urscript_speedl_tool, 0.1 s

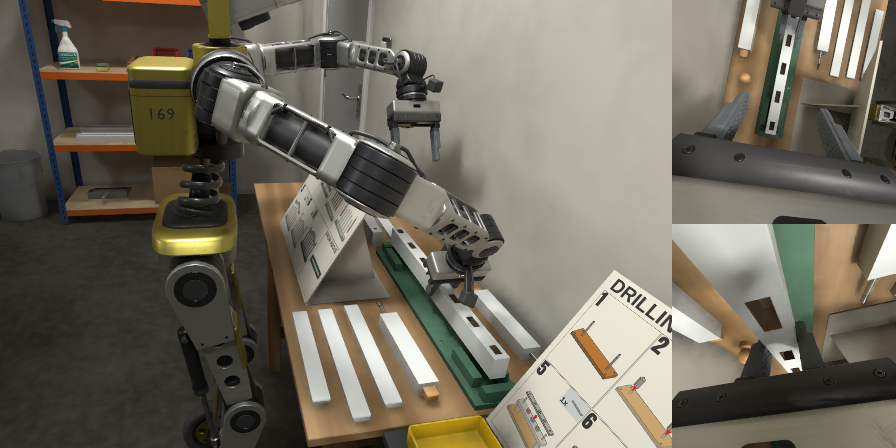R 242 523 851, -12 84 52, -97 0 -23, 28. L 197 299 1041, 11 87 -49, -97 0 -22, 80. Base. Camera 588, 2 41 91, 100 -5 0

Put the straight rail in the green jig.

speedl(in_tool([0.020, -0.001, 0.045, 0.00, 0.00, 0.00]), a=5) # right
rq_move(255) # right
speedl(in_tool([0.000, 0.000, 0.000, 0.00, 0.00, 0.00]), a=5) # left
rq_move(71) # left
set_base([0.000, 0.000, 0.00])
